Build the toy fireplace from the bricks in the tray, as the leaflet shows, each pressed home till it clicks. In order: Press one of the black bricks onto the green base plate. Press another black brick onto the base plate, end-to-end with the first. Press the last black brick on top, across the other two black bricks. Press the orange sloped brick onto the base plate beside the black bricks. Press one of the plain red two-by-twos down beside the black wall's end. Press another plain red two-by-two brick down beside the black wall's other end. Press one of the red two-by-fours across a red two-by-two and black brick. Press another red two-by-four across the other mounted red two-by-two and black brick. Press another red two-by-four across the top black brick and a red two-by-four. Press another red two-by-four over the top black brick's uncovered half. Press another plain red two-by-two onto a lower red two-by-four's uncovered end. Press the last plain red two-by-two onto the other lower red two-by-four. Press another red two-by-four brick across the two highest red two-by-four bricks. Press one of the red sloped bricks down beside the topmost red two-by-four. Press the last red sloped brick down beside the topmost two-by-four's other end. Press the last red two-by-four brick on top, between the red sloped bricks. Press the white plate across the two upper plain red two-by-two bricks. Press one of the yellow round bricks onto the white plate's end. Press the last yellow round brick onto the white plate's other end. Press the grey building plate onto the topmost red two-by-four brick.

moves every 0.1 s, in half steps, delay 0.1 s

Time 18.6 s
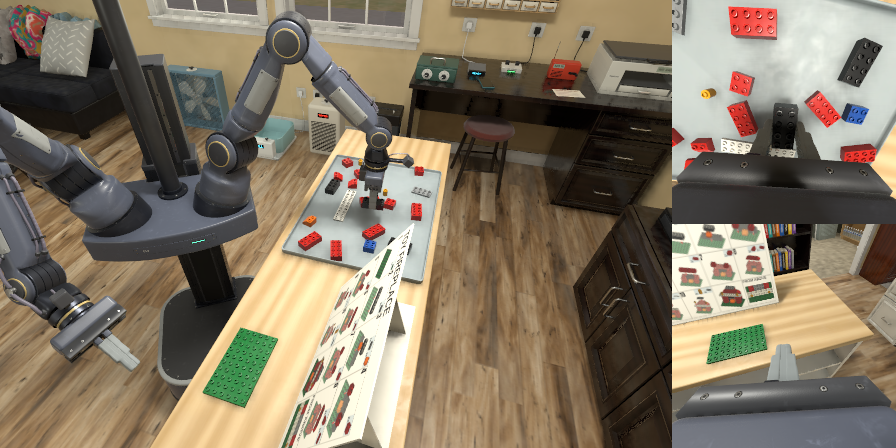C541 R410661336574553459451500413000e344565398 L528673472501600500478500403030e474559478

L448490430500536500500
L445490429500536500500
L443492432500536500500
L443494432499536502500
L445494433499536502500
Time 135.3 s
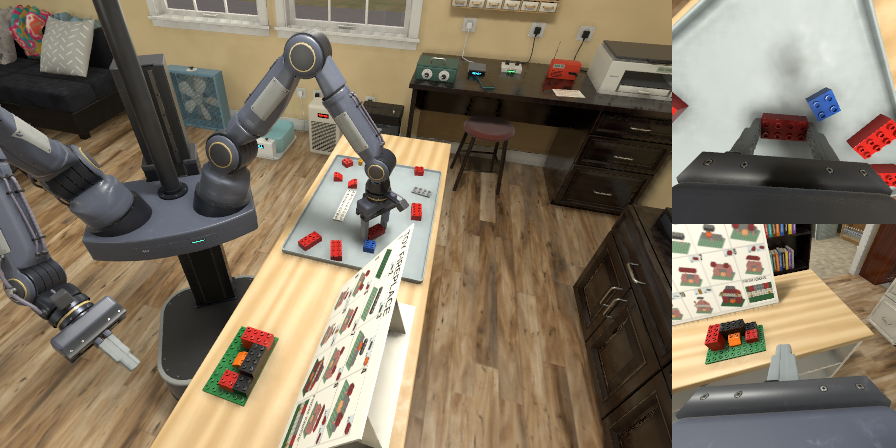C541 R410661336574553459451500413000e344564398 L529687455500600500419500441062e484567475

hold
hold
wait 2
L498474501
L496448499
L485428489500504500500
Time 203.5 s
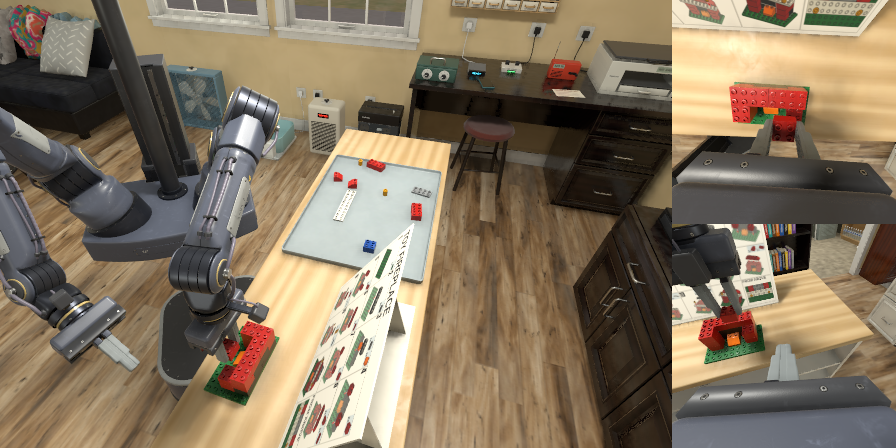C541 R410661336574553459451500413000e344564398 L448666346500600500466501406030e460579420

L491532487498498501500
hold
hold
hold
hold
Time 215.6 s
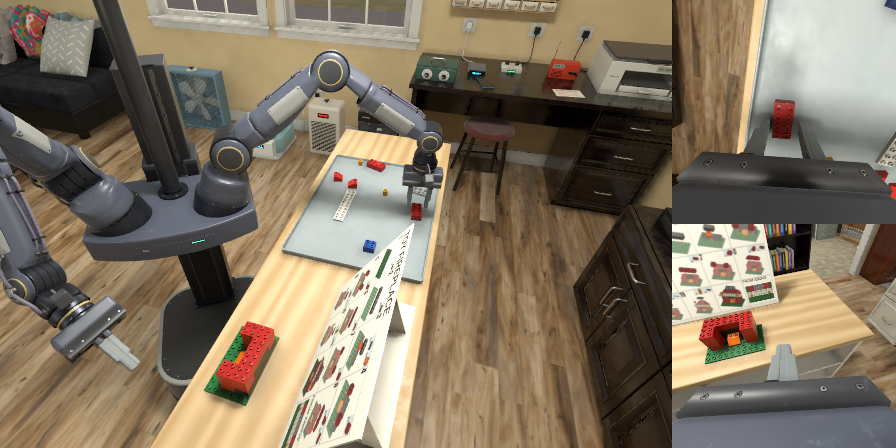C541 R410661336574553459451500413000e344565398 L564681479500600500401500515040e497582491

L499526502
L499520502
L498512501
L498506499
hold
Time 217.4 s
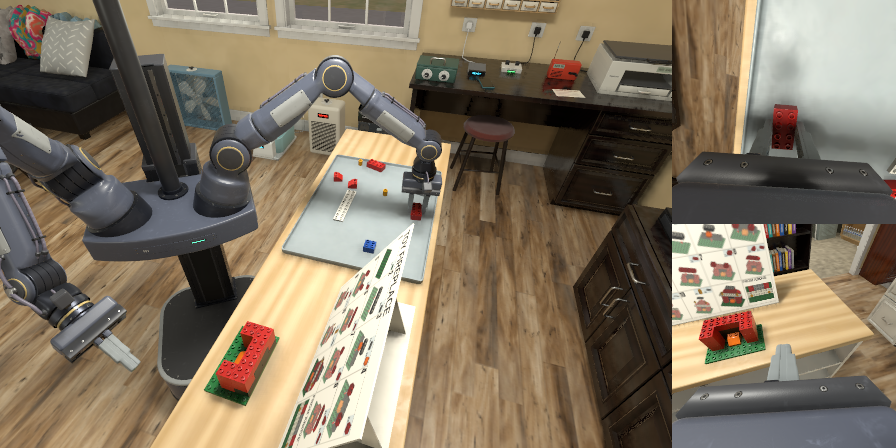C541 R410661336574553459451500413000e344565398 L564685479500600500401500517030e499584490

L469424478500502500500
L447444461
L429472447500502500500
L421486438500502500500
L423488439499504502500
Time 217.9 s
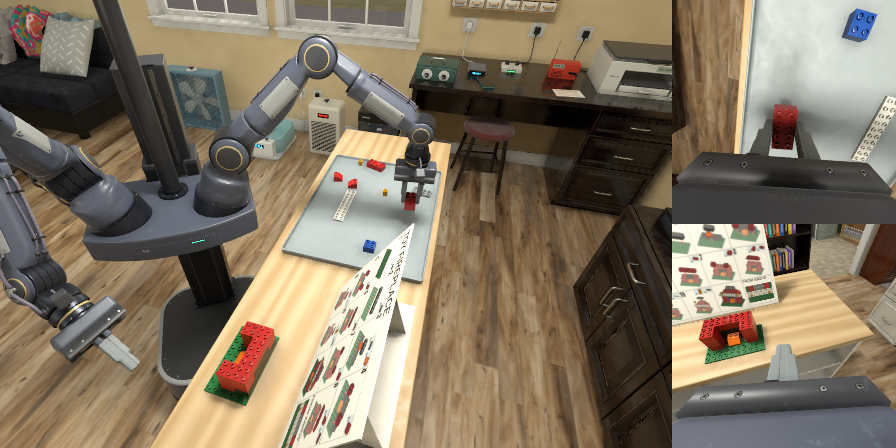C541 R410661336574553459451500413000e344565398 L554671471500600500402500518030e489571488

L423488439e466470494
L423488439
L424488441500502500500
L423488439498504499500
L425488439
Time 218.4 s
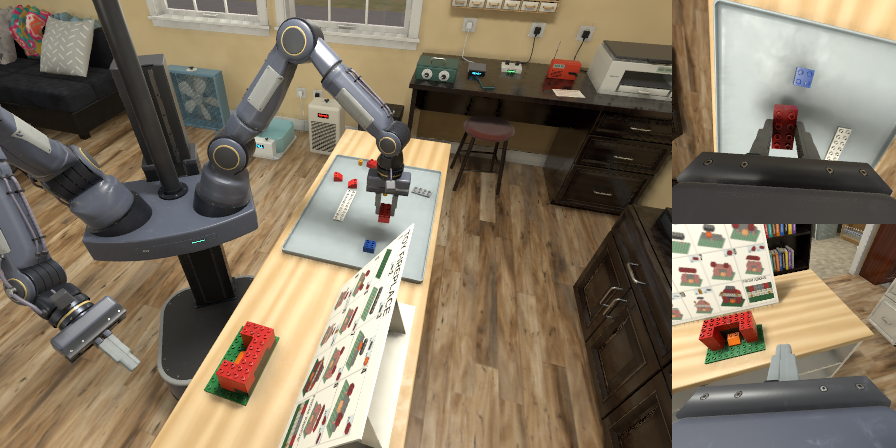C541 R410661336574553459451500413000e344565398 L533668454500600501402500520030e479562485

L423488439499502502500
L423488437500504500500
L425490437
L422490434500502500500
L421492438499502502500
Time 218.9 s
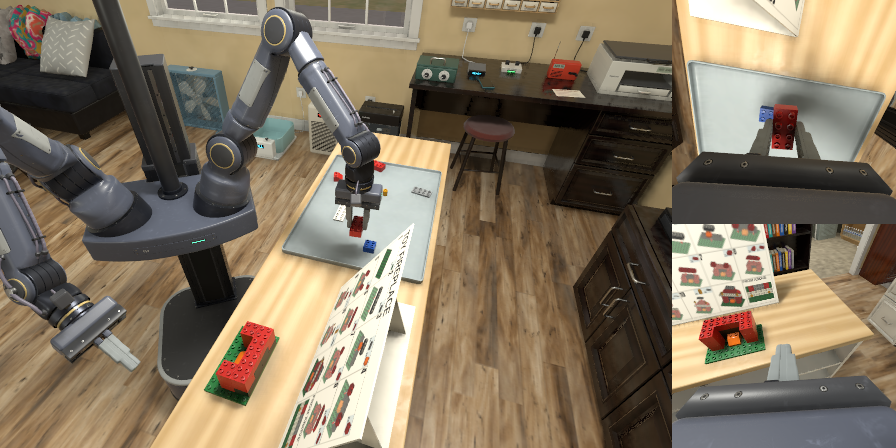C541 R410661336574553459451500413000e344565398 L513665436501600500403501523030e472558482

L421492438499504502500
L425492437
L432494429500502500500
L444494424500502500500
L449494415
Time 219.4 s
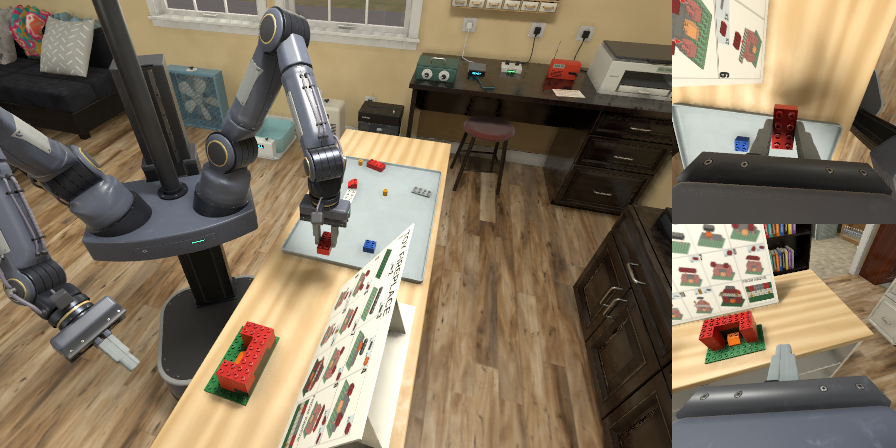C541 R410661336574553459451500413000e344565398 L493664418500600500403500525030e472558477

L452494416499504502500e529526448
L453494414e526528443
L451494414498502499500e519528437
L450494411
L451494414498502499500
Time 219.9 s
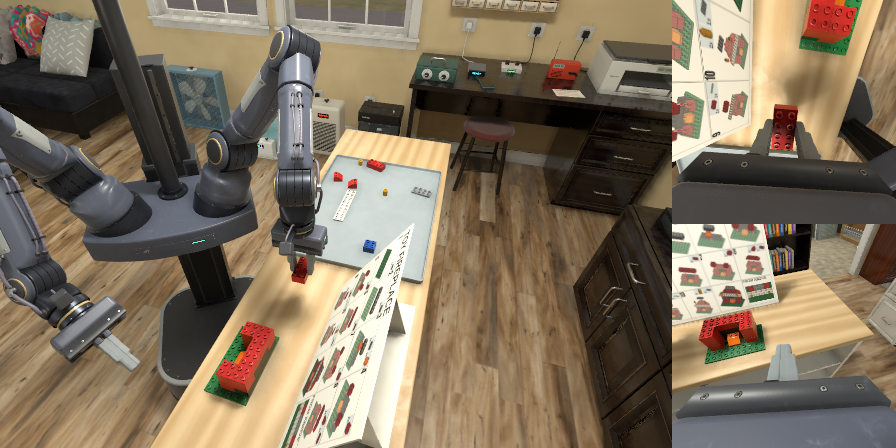C541 R410661336574553459451500413000e344565398 L480662394500600500404500527030e479564462

L453492414500504500500
L455492415500504500500
L455494415
L455496415498502499500
L456498413498504499500
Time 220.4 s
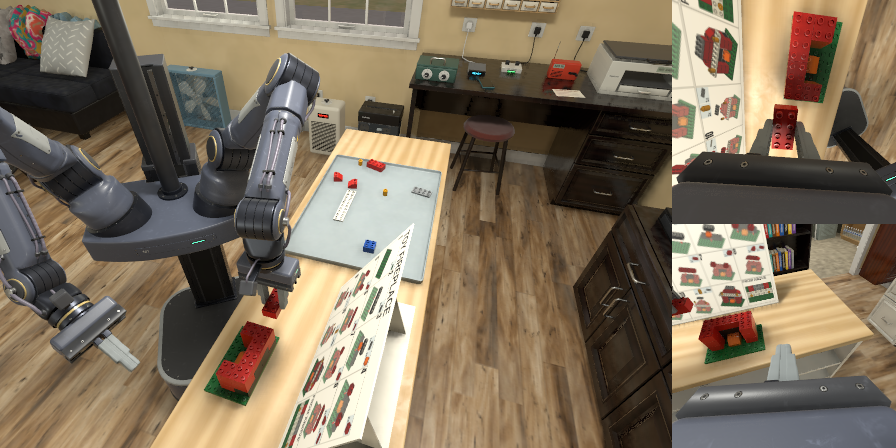C541 R410661336574553459451500413000e344565398 L467661370500600501404500529030e478573442

L457502416
L468522440
L481540467
L491540487
L496530499
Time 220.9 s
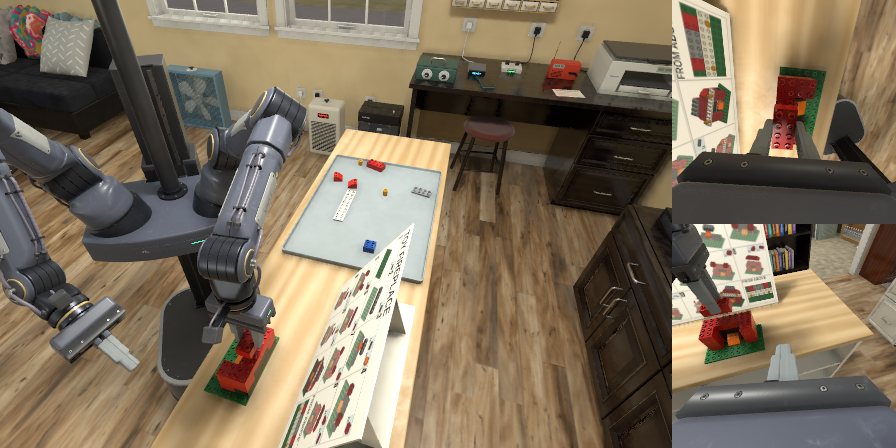C541 R410661336574553459451500413000e344564398 L458666352500600500405500531030e472582425

L499516504
hold
hold
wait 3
L501498502
hold
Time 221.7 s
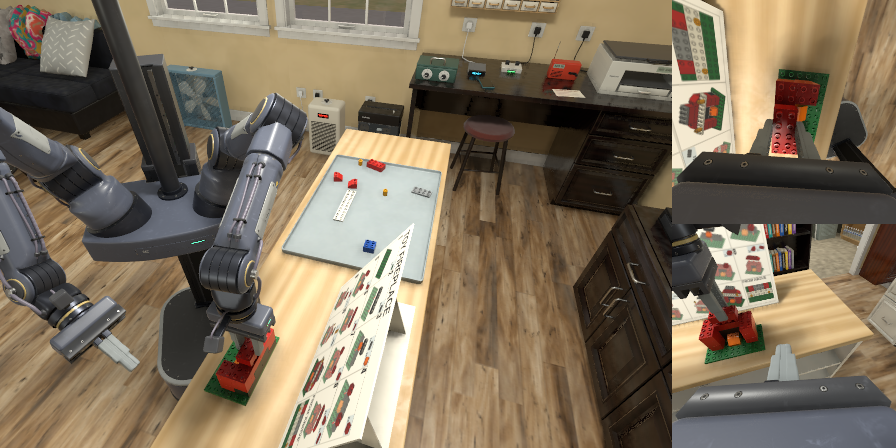C541 R410661336574553459451500413000e344564398 L458670351500600500405500531030e472584424

hold
hold
L499500504500502500500
hold
L499502502
L499502502
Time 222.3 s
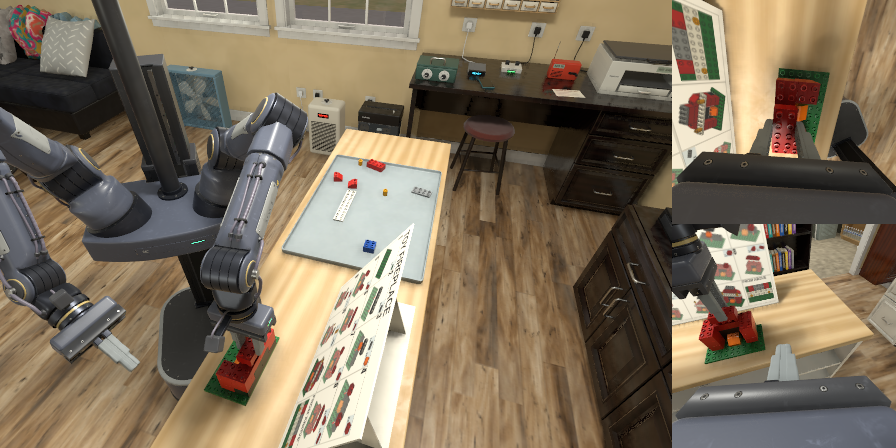C541 R410661336574553459451500413000e344564398 L458670352500600500405500532030e472584424

hold
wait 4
L499500502
L499504502
L499506502
L499504502
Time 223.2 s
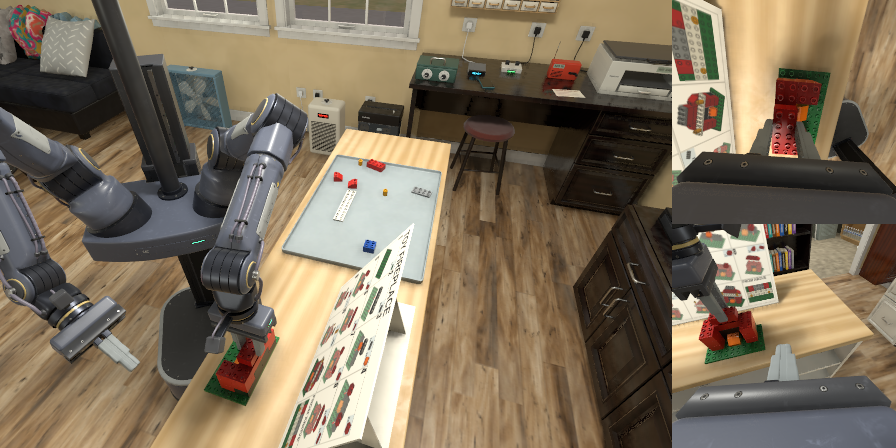C541 R410661336574553459451500413000e344564398 L458671352500600500405500532030e473584424

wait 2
L499500502
L499496502
L500496500
hold
L498500501
L499502502
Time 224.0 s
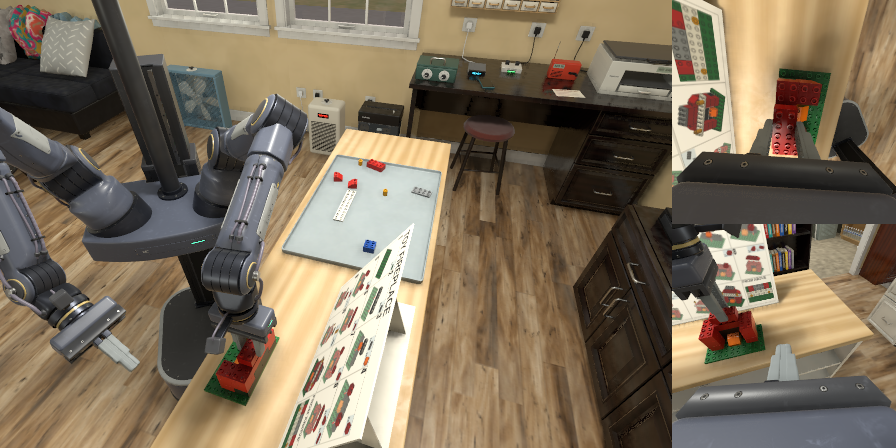C541 R410661336574553459451500413000e344565398 L458671351500600500405500532030e472584424

L499502502
L499502502
L499504502
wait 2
L499506502
L499510502
L499512502
L499514502
L501518502
L501522502
L501524502
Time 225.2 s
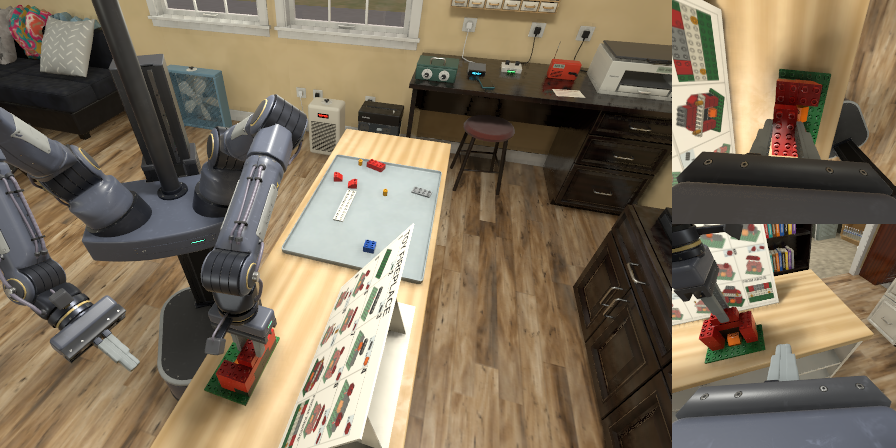C541 R410661336574553459451500413000e344565398 L458672351500600500405500532030e472585423

L501526502
L501522502
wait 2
L501516502
L501510502e507510498
L501506502
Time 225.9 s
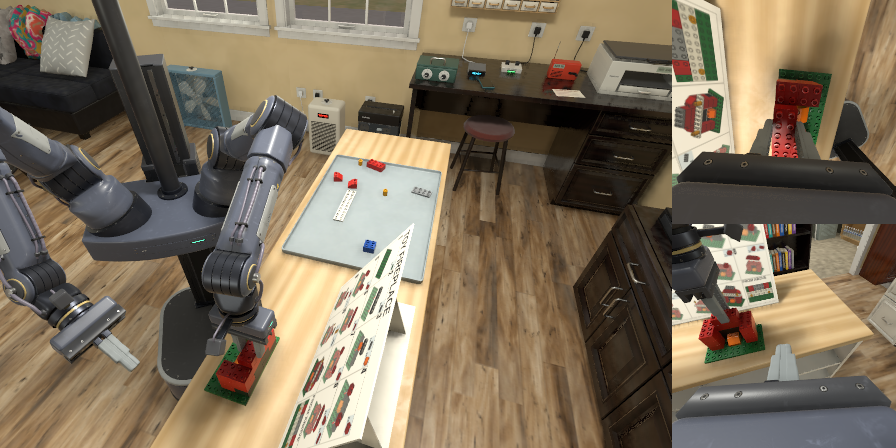C541 R410661336574553459451500413000e344565398 L458672351500600500405500532030e472585423

L501502502
L501498502
L499494504
L499494504
hold
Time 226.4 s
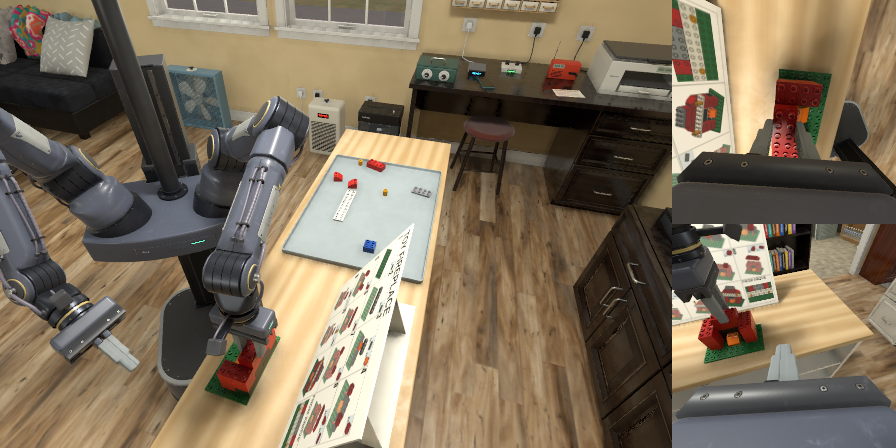C541 R410661336574553459451500413000e344565398 L459672351500600500405500532030e473585423

hold
hold
L499500502
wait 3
L498498501500500500515
L498498501500500500510
hold
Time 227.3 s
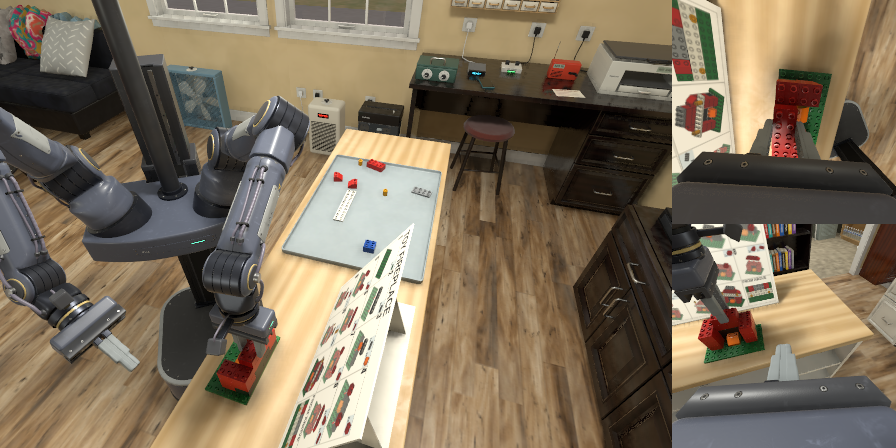C541 R410661336574553459451500413000e344565398 L459672351500600500405500532030e473585423

hold
hold
L499498502
hold
hold
L499476502
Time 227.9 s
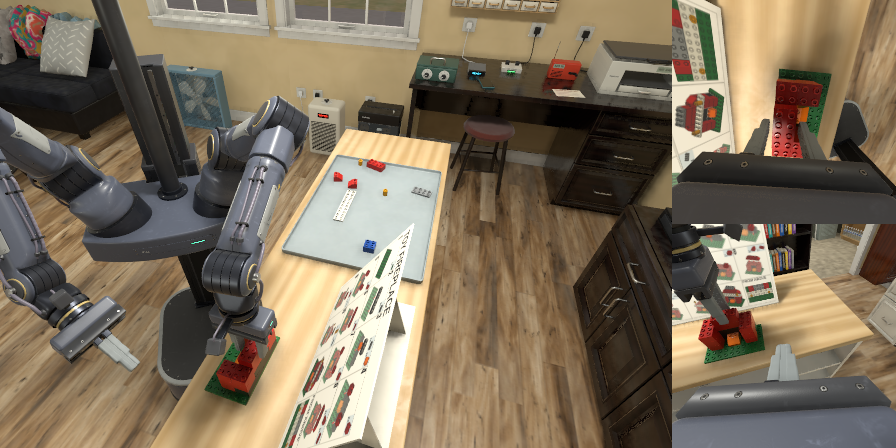C541 R410661336574553459451500413000e344565398 L459672351500600500405500532040e473585423

L500454506
L510454535500490500500
L521468567500480500500
L528482586500474500500
L531494595500470500500
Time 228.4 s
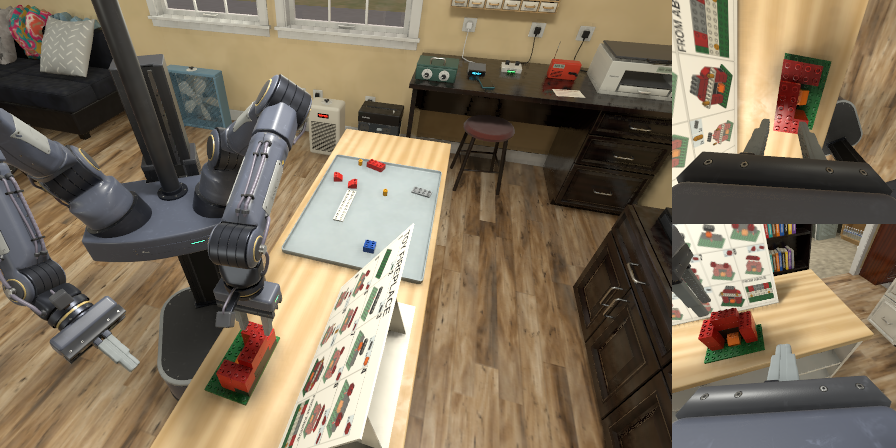C541 R410661336574553459452500413000e344565398 L462663361500600500403500522040e474578431

L532498600500470500500
L530496599502472501500
L529498597502472501500
L530500593500470500500
L529500590500470500500
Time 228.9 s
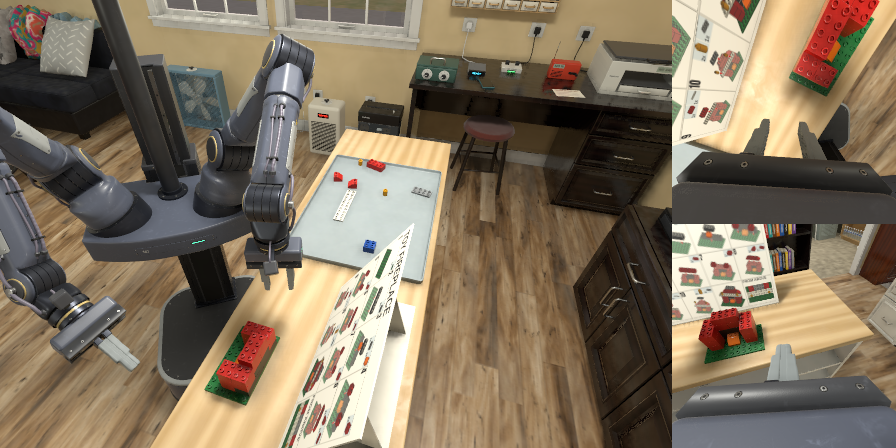C541 R410661336574553459452500413000e344565398 L470663387500600500400500494040e476565453

L529500590502472501500
L530500593502472501500
L532500594500470500500
L530498593500470500500
L531498597500472500500
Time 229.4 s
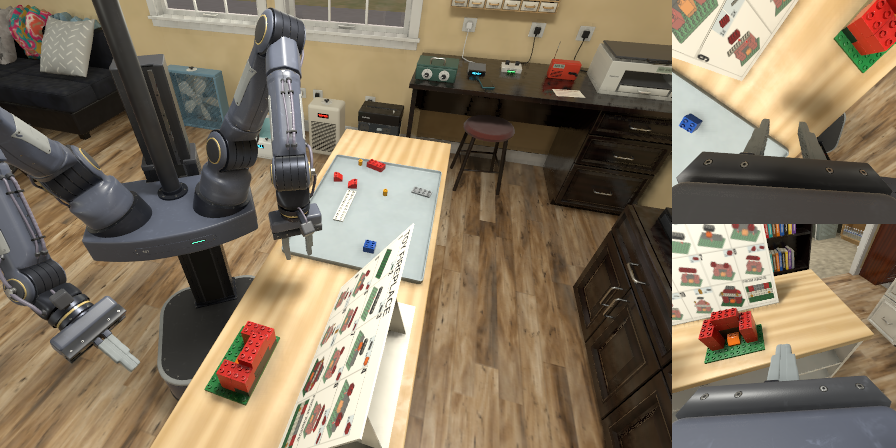C541 R410661336574553459452500413000e344565398 L479663412500600499406500467040e470557472

L529502595500472500500
L529506595502470501500
L528506592502472501500
L529506595500472500500
L529504597501470498500
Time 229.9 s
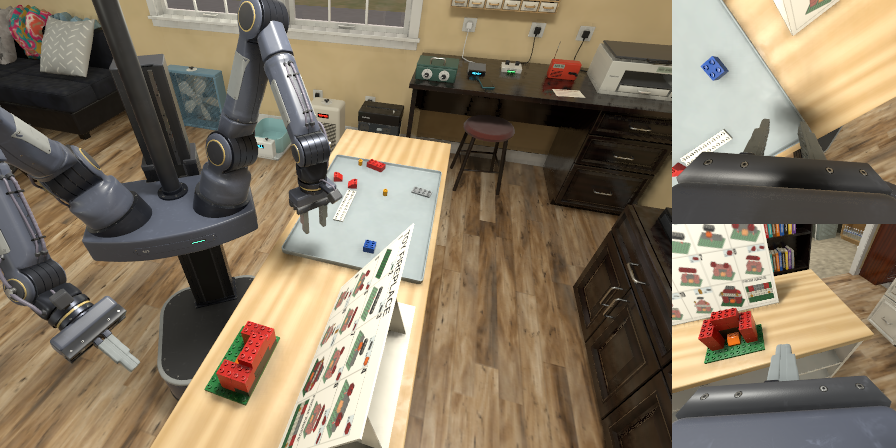C541 R410661336574553459452500413000e344565398 L487665438500600500418499442040e459552486

L529504595501472498500
L531508595502472501500
L532512594502470501500
L532512594500470500500
L530510593501472498500
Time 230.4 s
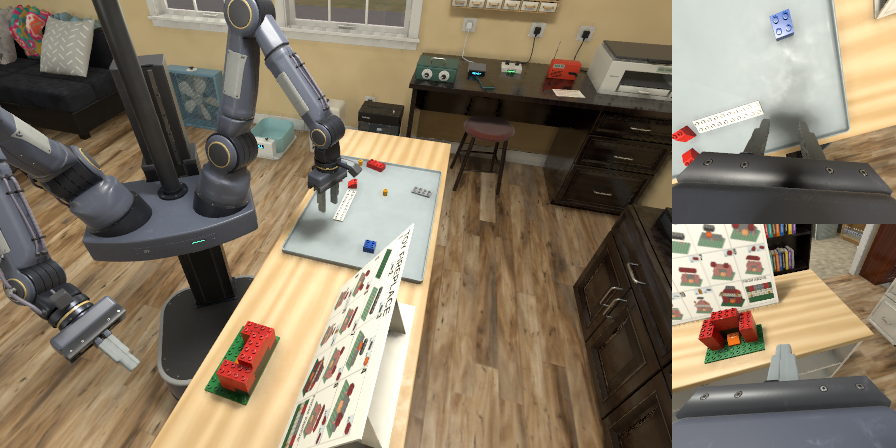C541 R410661336574553459452500413000e344565398 L496667463500600500437499422040e452550490

L529510595502472499500
L530508593502470501500
L531506595500470500500
L529506595501472498500
L531506597501470498500
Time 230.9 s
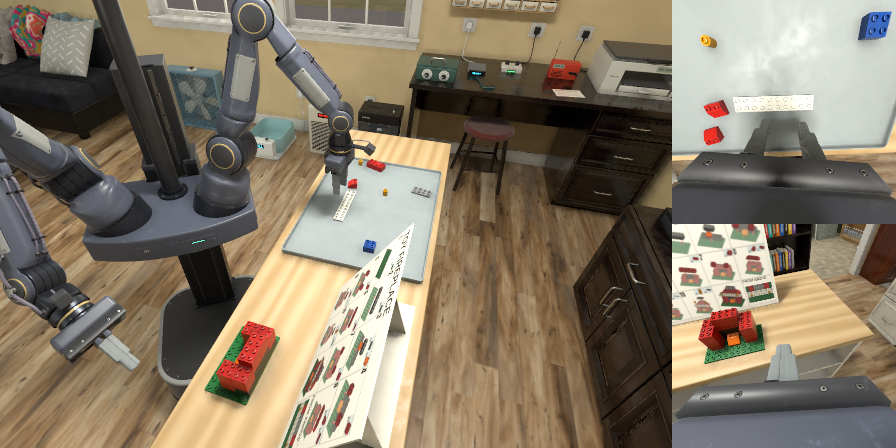C541 R410661336574553459452500413000e344565398 L505670489500600499461499408040e454550489

L530504593500470500500
L530504593500472500500
L531508591502474501500
L522522572502478501500e551526510
L514536548501486498500
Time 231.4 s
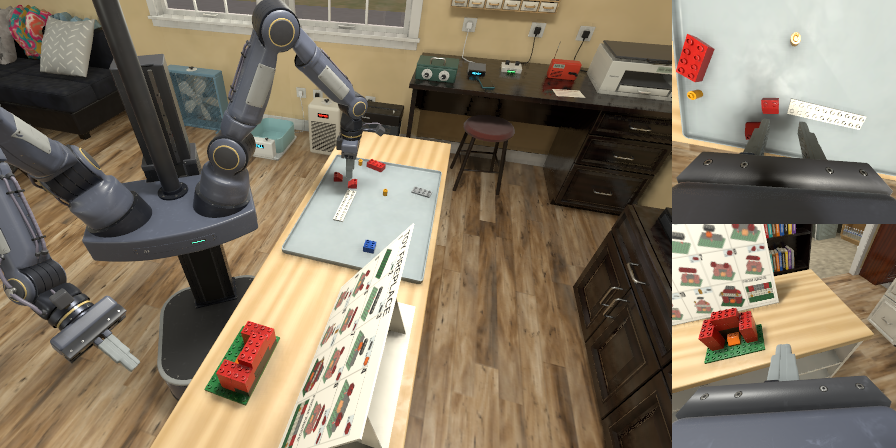C541 R410661336574553459451500413000e344565398 L513672514499600500486500401040e466555487

L505536525501492498500
L500526506
L498514499
L498504501
hold
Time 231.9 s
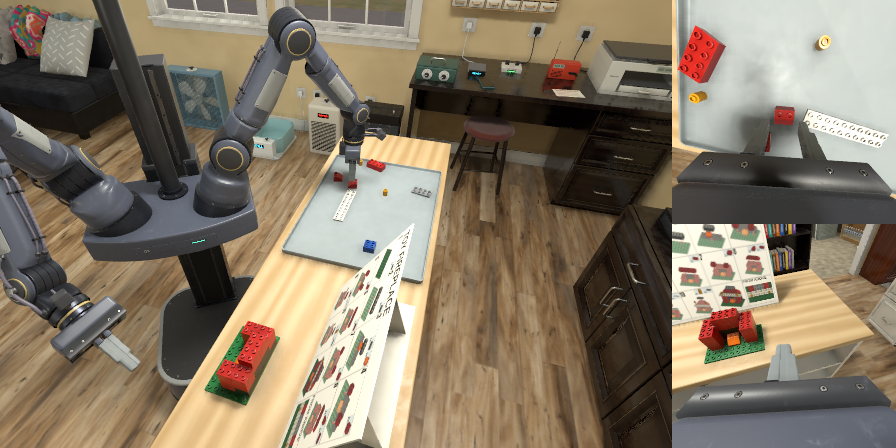C541 R410661336574553459451500413000e344565398 L515679518500600500491500400040e474560489

L498498501
hold
L500504500
L500512500
L502518501500502500500
L502520501
L499522502
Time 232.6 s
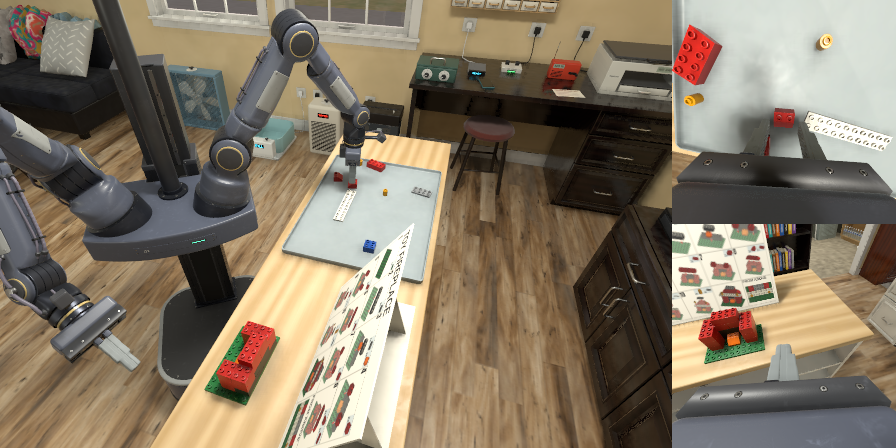C541 R410661336574553459451500413000e344565398 L515682518500600500491500400040e477561489

L498522501
L498516501
L498510501
hold
hold
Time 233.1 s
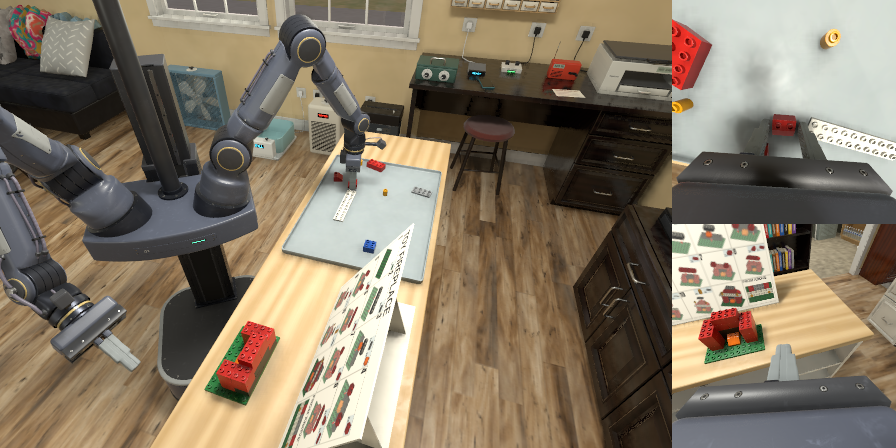C541 R410661336574553459451500413000e344565398 L515687518500600500491500400040e480564490

hold
L498498501500500500460
hold
hold
hold
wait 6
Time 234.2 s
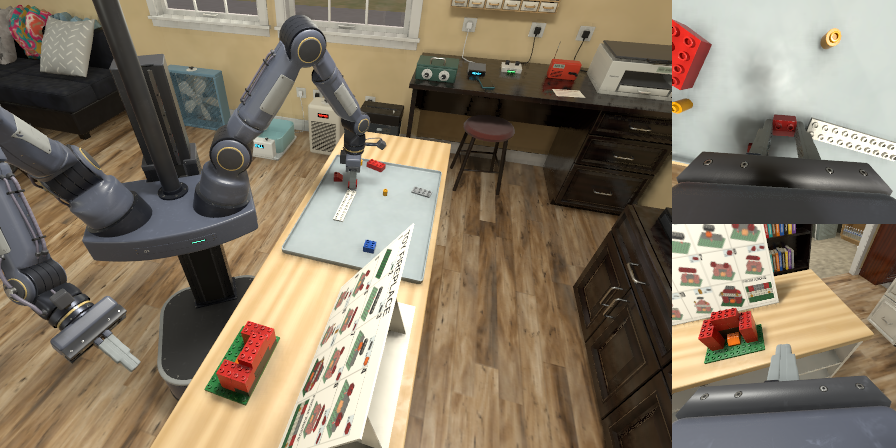C541 R410661336574553459451500413000e344565398 L515687518500600500491500400030e480564490

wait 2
L499474502
L498448501
L493430489498504499500
L488424471498510499500
L481444440500520500500
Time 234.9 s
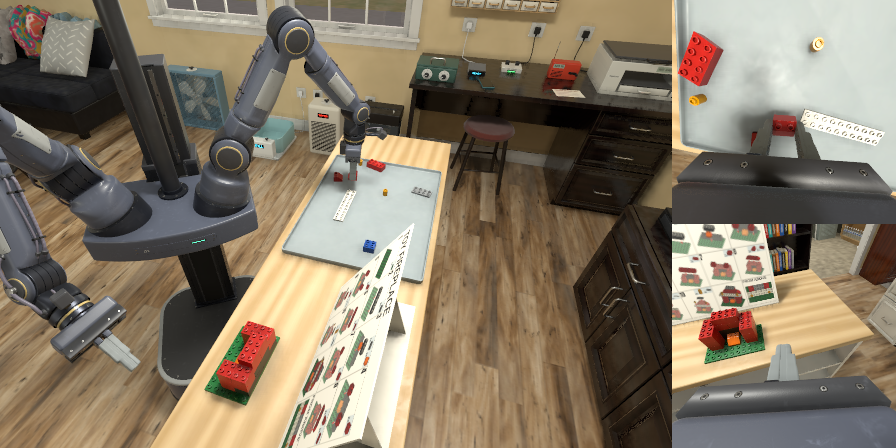C541 R410661336574553459451500413000e344565398 L515676516500600500488500401030e474559489

L471476416500528500500
L464490407500532500500
L461490409499532502500
L462490407499532502500
L464490407500532500500
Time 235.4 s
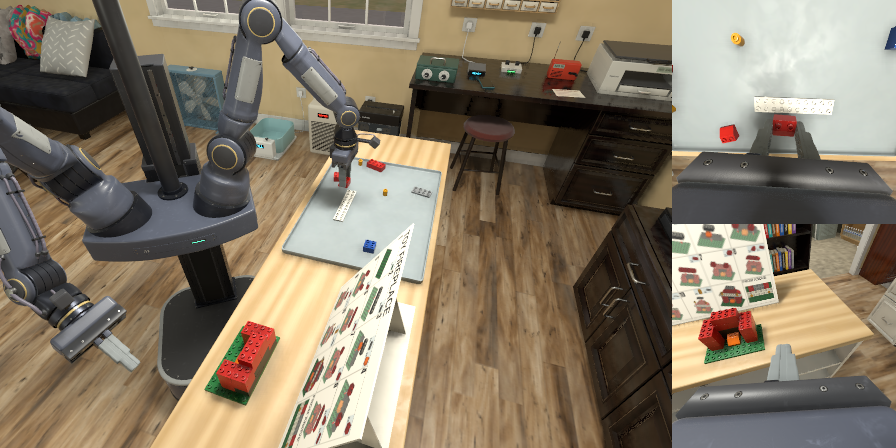C541 R410661336574553459451500413000e344565398 L507670493500600500462500408030e457551488

L464488407498532499500
L462488405498532499500
L464490405500532500500
L468492406499532502500
L466492406498534501500
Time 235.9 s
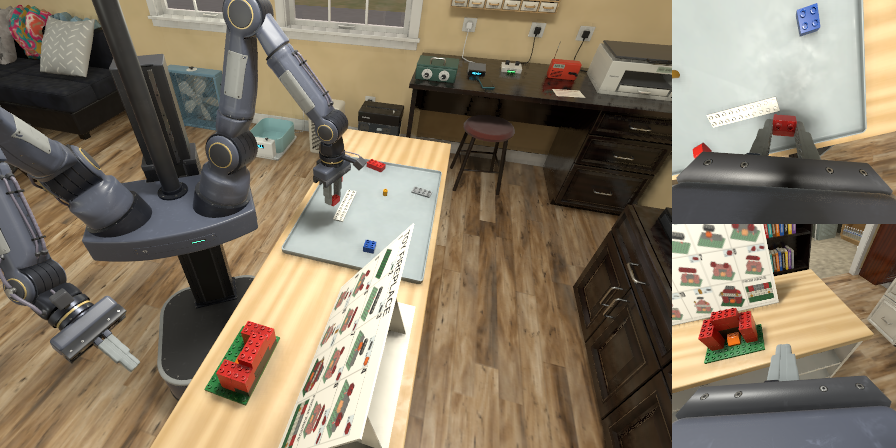C541 R410661336574553459451500413000e344565398 L498667467501600501436501423030e451550490

L465490403498534499500
L464490405500532500500
L466494408499532502500
L464494407498532501500
L464492407498532499500
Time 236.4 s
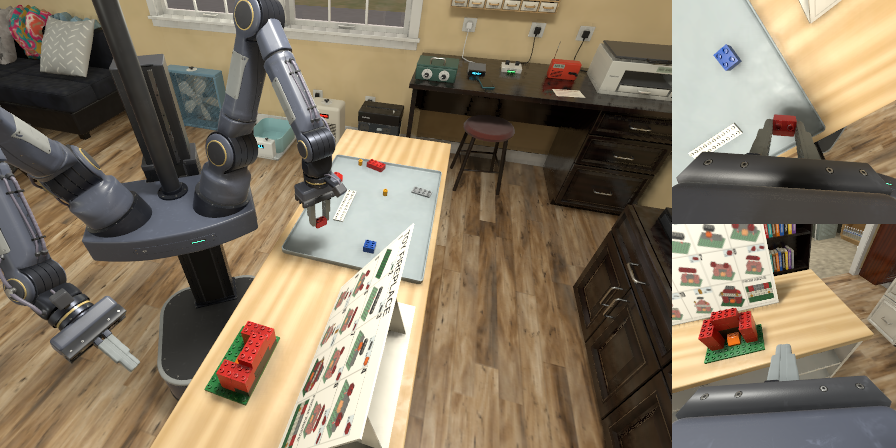C541 R410661336574553459451500413000e344565398 L488665440500600501415500447030e457551488

L464492407498532499500
L462494405500532500500
L465492403500532500500
L465490401499532502500
L469492405498532501500
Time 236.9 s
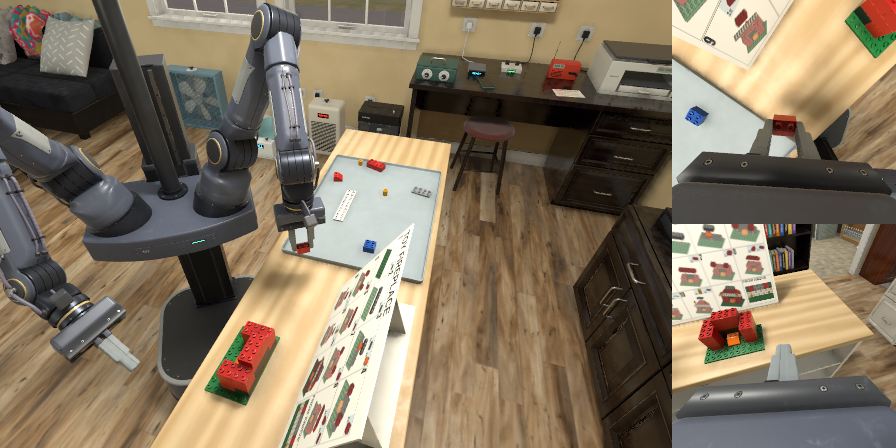C541 R410661336574553459451500413000e344565398 L479663414500600501403500475030e467555476

L469494405498532499500e535530433
L468494406498532499500
L467494404500532500500
L465494403500532500500
L465494403498534499500
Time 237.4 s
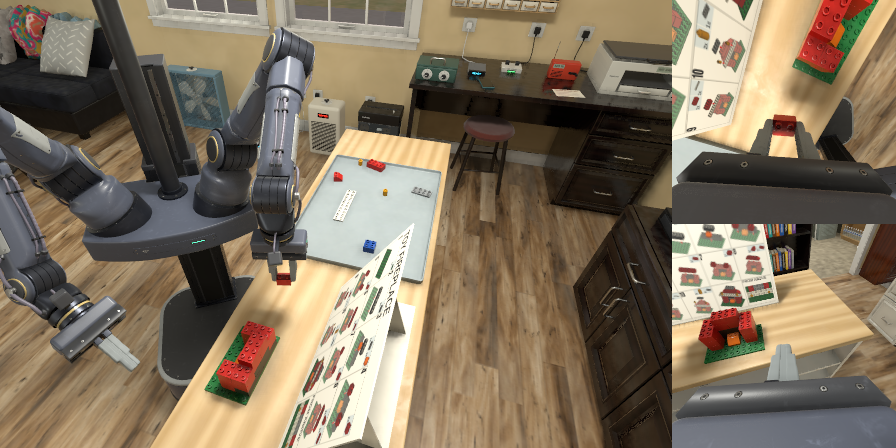C541 R410661336574553459451500413000e344565398 L471662387500600501400500505030e475563457

L467494408498532499500
L469498411498530499500
L476518434498522499500
L486538462500514500500
L495540488
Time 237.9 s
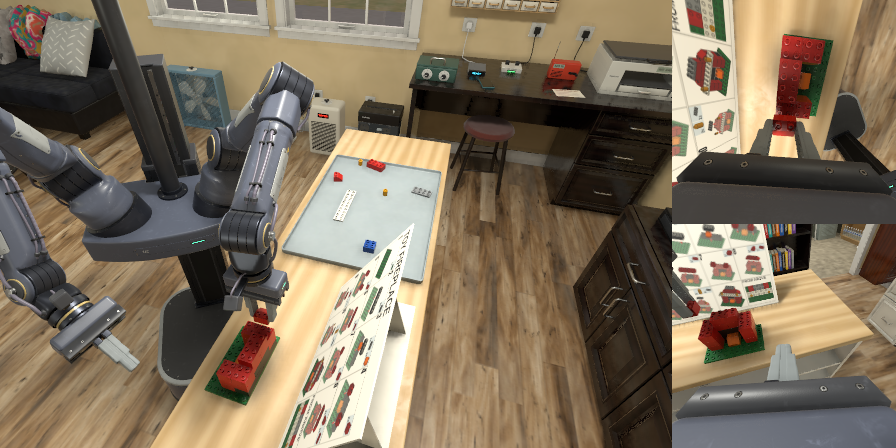C541 R410661336574553459451500413000e344564398 L463664365500600500405500531030e475574437

L498532499
L499518502
L499504502
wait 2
L496500499
L495502496
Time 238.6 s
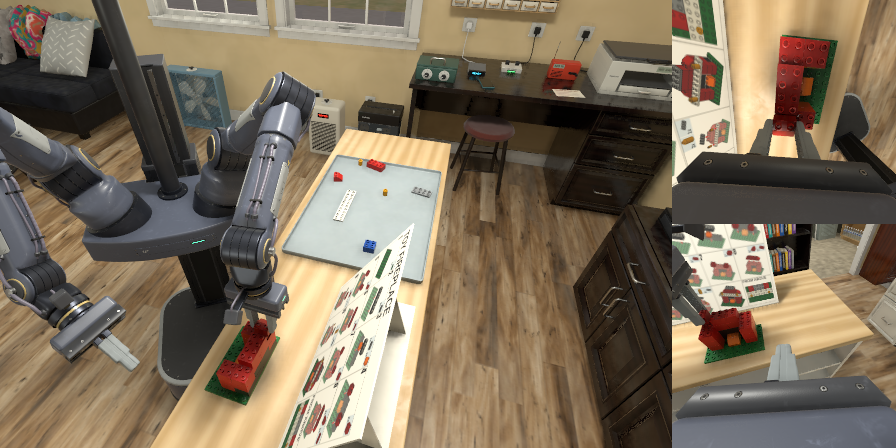C541 R410661336574553459451500413000e344564398 L463670364500600500405500532030e476577433

L496504499500502500500
L499506502
hold
hold
hold
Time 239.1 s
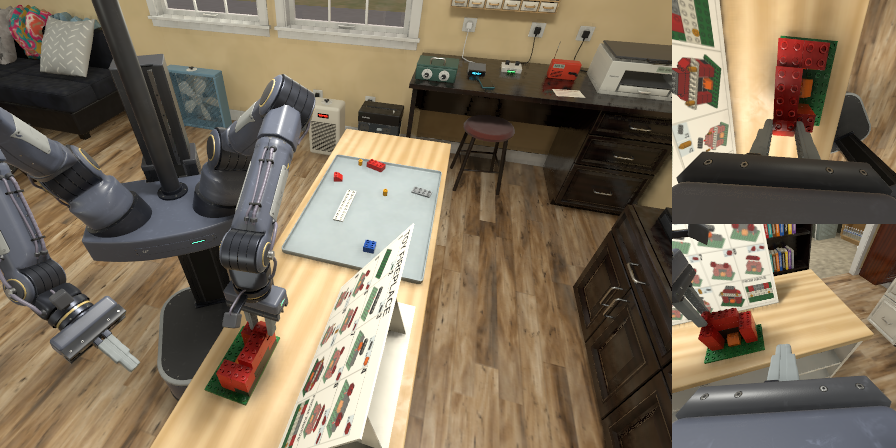C541 R410661336574553459451500413000e344564398 L463671363500600500405500533030e476578433

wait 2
L498500499
L498502499
L499504502
hold
L499502502
hold
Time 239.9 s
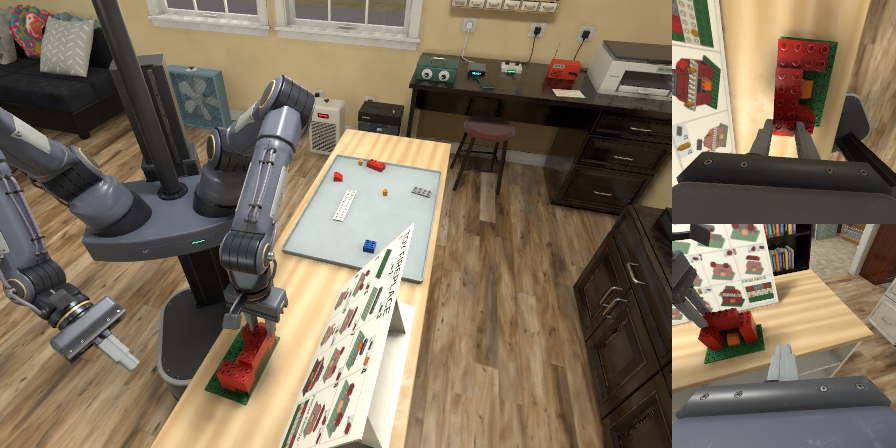C541 R410661336574553459451500413000e344564398 L462672363500600500405500533030e476578432

hold
L499504502
L499508502
L499510504
L499512504
L499514504500500500500
L499514504
L499514504
L499516502
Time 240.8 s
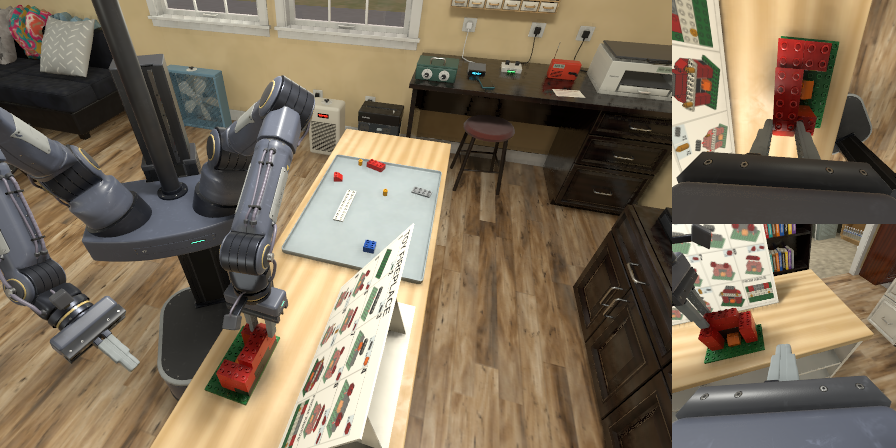C541 R410661336574553459451500413000e344565398 L462673363500600500405500533030e476579432

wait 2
L498512501
L497508503
L497504503
L499500504
L499498502
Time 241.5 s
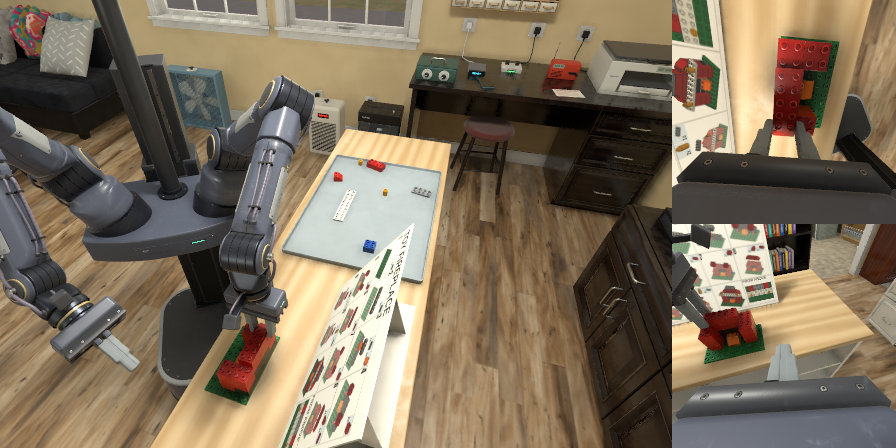C541 R410661336574553459451500413000e344565398 L462673363500600500405500532030e476579432

L498494501
hold
hold
L499496502
hold
hold
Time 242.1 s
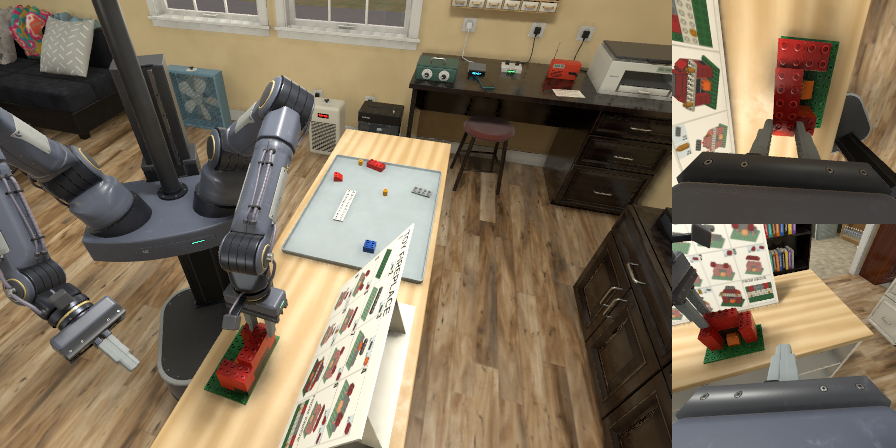C541 R410661336574553459451500413000e344564398 L462672363500600500405500533030e476578432

L498500501
L498502501
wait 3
L499498502500500500515
L499498502500500500510
hold
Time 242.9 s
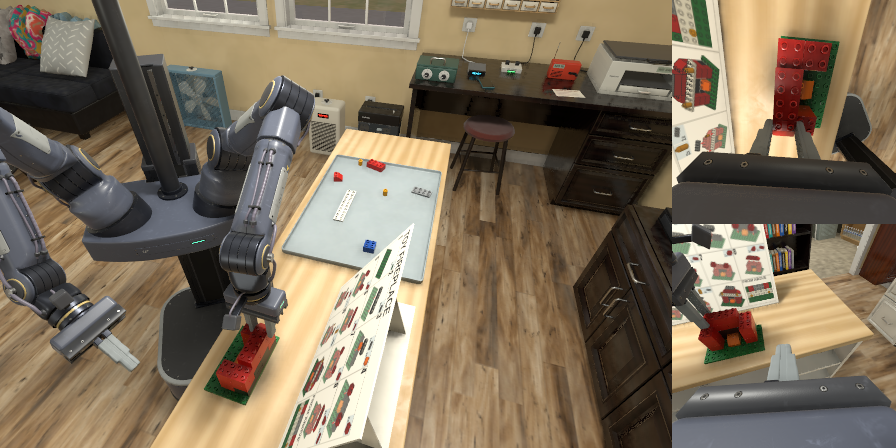C541 R410661336574553459451500413000e344564398 L462673363500600500405500533030e476578432

hold
hold
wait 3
L499476504e504496507
L501454511500498500500
L509456538500488500500
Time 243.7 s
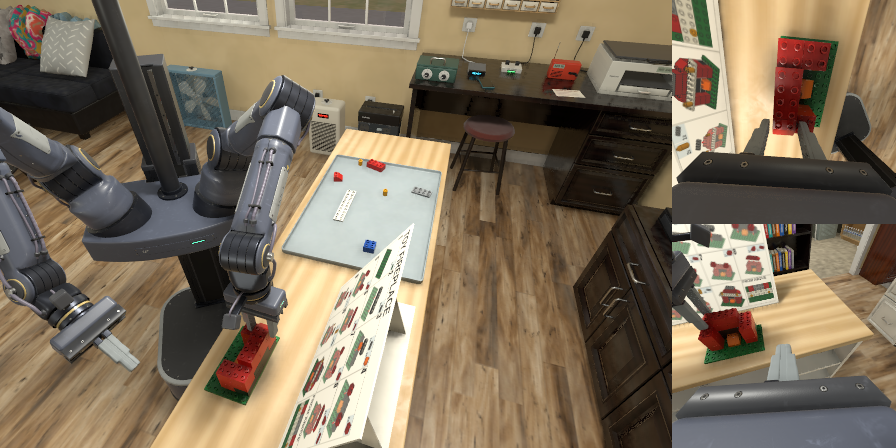C541 R410661336574553459451500413000e344564398 L462671363500600500405500533040e476578433

L516470572500478500500
L520484592500470500500
L519494600500468500500
L519498600500468500500
L516498599500468500500
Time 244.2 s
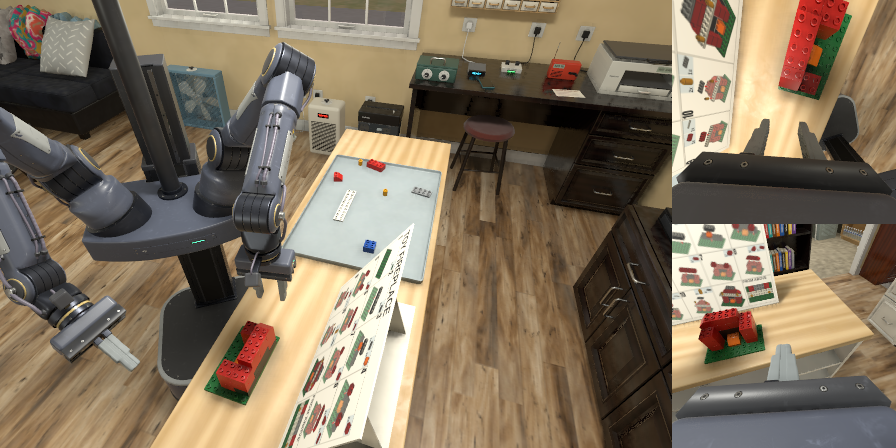C541 R410661336574553459452500413000e344564398 L466664382500600500401500512040e476567450

L516498597500468500500
L519498600502468501500
L519498600502468501500
L519498600500468500500
L519498600500468500500
